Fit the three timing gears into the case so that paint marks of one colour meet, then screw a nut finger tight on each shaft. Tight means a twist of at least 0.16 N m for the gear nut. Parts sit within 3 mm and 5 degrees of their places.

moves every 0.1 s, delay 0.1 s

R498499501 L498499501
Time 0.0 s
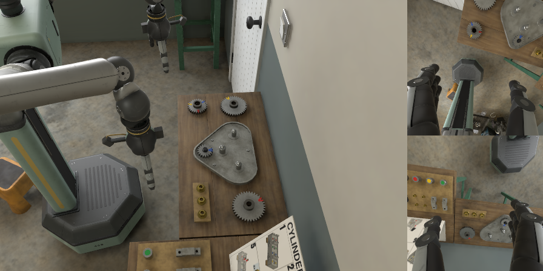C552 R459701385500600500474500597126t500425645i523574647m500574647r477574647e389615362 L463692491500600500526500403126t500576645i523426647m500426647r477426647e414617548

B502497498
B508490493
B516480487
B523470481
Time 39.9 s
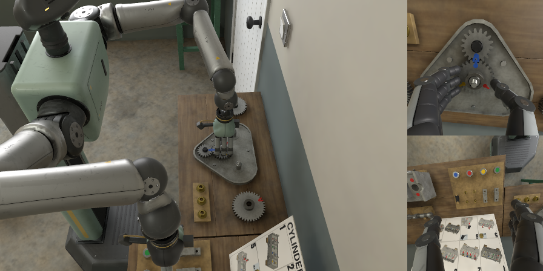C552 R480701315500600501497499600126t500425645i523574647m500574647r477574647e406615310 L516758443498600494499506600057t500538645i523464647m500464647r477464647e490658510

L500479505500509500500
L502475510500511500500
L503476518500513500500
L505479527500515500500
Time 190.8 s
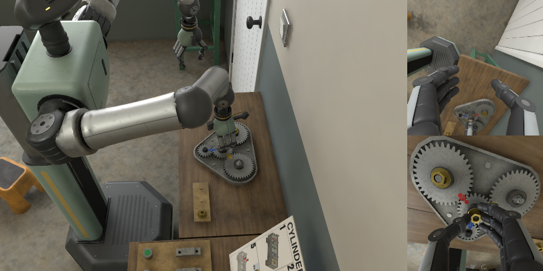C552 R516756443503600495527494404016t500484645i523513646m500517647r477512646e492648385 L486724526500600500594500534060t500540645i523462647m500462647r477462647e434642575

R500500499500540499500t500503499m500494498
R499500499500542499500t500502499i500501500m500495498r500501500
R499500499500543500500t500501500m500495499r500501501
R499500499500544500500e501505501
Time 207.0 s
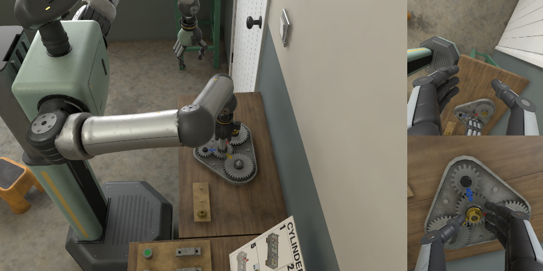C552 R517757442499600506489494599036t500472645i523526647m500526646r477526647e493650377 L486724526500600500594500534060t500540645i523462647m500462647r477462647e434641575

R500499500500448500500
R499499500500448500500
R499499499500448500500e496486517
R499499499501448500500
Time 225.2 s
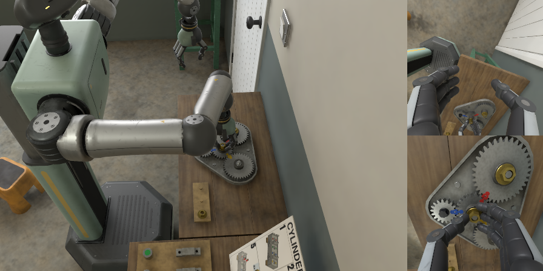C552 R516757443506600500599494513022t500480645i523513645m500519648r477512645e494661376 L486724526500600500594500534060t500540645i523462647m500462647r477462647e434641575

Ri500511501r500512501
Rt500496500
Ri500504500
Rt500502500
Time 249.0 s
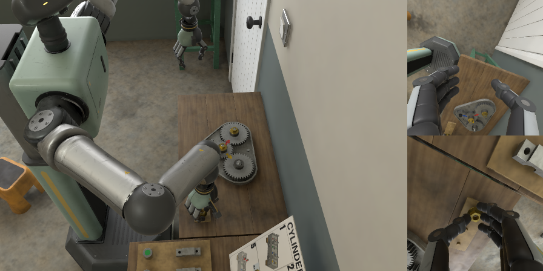C552 R498763378495600497416494446016t500483645i523512646m500517647r477512646e472652323 L486724526500600500594500534060t500540645i523462647m500462647r477462647e435640576

R500492500500497500500t500501500i500501500
R500493500500494500500m500497499
R500492501500492500500
R501490503500489500500r500501500
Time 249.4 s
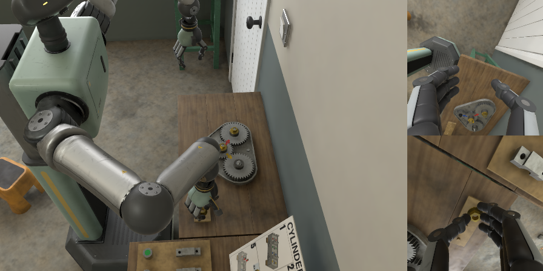C552 R498759378495600497420494440016t500483645i523513646m500517647r477513646e472650323 L486724526500600500594500534060t500540645i523462647m500462647r477462647e435640576

R503489505500486500500t500501499
R504488507500484500500
R506487509500483500500
R507487512500482500500
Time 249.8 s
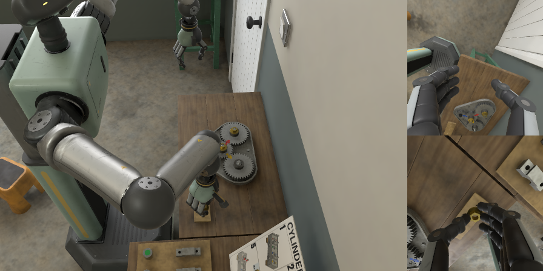C552 R500755381496600496435494425017t500482645i523513646m500516647r477514646e473647326 L486724526500600500594500534060t500540645i523462647m500462647r477462647e435640576

R509488514500482500500t500503499m500496499r500499500
R510489516500483500500t500504499i500499500r500498500
R510490517500483500500t500505498r500498499
R511491518500482500500m500496499
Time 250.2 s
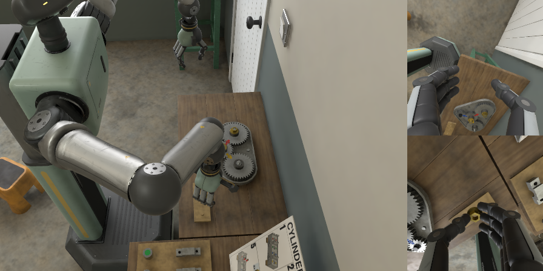C552 R504750387497600495457494410016t500483645i523513646m500516647r477513646e477643333 L486724526500600500594500534060t500540645i523462647m500462647r477462647e435640576

R512492517500482500500t500503499
R512494517500482500500t500502500
R512495518500482499500r500501501e510492523
R512496519500482499500
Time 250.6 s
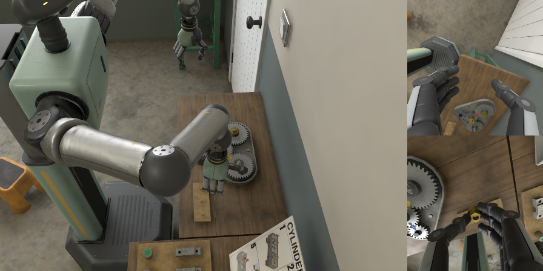C552 R510747395498600494483494402016t500483645i523512646m500517647r477511646e482640342 L486724526500600500594500534060t500540645i523462647m500462647r477462647e435639576

R512496518500482500500i500501500
R512497518500482500500t500501500m500496499
R512498518500482499500
R511499517500482499500m500497499
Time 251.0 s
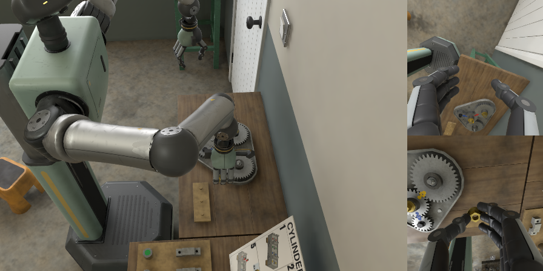C552 R515746403500600493511493401016t500483645i523513646m500516647r477513647e485638351 L486724526500600500594500534060t500540645i523462647m500462647r477462647e435639576

R511499517500482500500
R512500518500482500500r500501500
R512501518500482500500
R512501519500482499500
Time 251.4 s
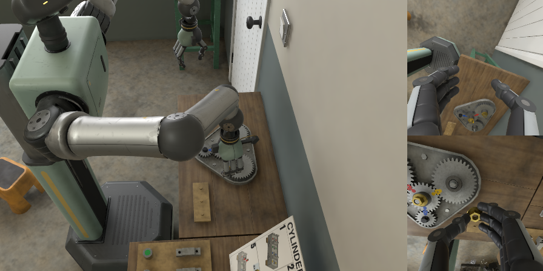C552 R521746411502600494538493408016t500482646i523513646m500516647r477513647e488638360 L486724526500600500594500534060t500540645i523462647m500462647r477462647e435639576

R512502519500482499500
R511504517500482500500
R510506515500482500500
R509507512500483499500
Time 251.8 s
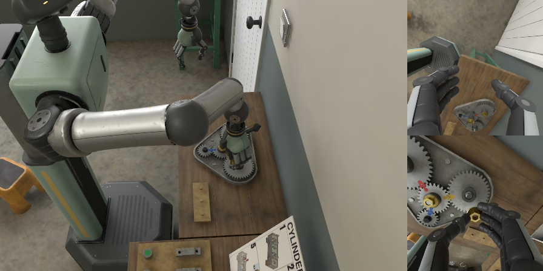C552 R527748420504600494562493422016t500482646i523513646m500516647r477513647e490639369 L486724526500600500594500534060t500540645i523462647m500462647r477462647e435639576

R507507509500484499500
R505507506501486500500
R503507503501488500500
R501506502500491499500
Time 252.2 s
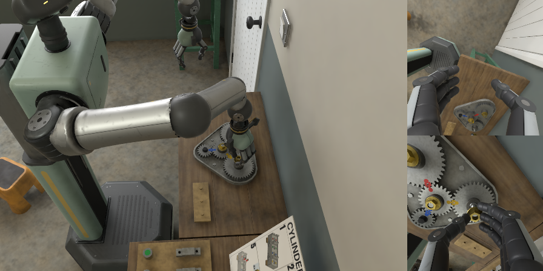C552 R530751424505600495578493438016t500482646i523513646m500516647r477513647e491640373 L486724526500600500594500534060t500540645i523462647m500462647r477462647e435639576

R500505501500493499500
R500503500
R500501499500499500500
hold
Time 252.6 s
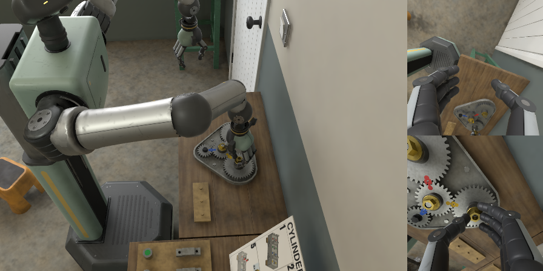C552 R530753424506600496583492445016t500482646i523513646m500516647r477513647e491641374 L486724526500600500594500534060t500540645i523462647m500462647r477462647e435639576

hold
R498499499
hold
R499499498501500500500
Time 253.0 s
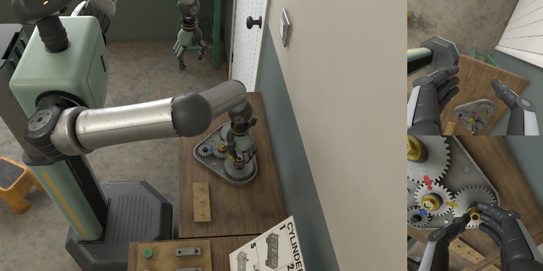C552 R530754424506600496583492445016t500482646i523513646m500516647r477513647e491641374 L486724526500600500594500534060t500540645i523462647m500462647r477462647e435639576

R499500498502500501500
R499501498503500501500
R499501497504500501500
R499501498503500501500
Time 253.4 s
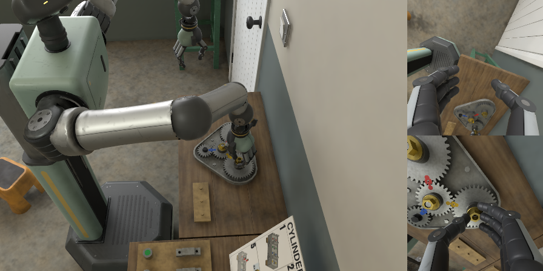C552 R530754424505600500583496445016t500482646i523513646m500516647r477513647e491642371 L486724526500600500594500534060t500540645i523462647m500462647r477462647e435639576

hold
hold
hold
R499500499
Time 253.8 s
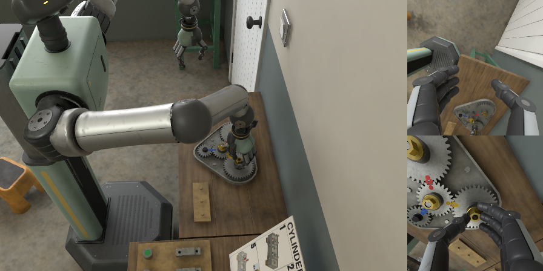C552 R530754424504600500583497445016t500482646i523513646m500516647r477513647e491642371 L486724526500600500594500534060t500540645i523462647m500462647r477462647e435639576

hold
R499501499
hold
R499501499
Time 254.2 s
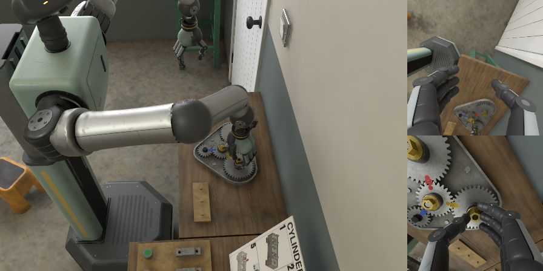C552 R530755424504600500583497445016t500482646i523513646m500516647r477513647e491642371 L486724526500600500594500534060t500540645i523462647m500462647r477462647e435639576

hold
R499500499
R499500499
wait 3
R499500498
R499500498500503500500
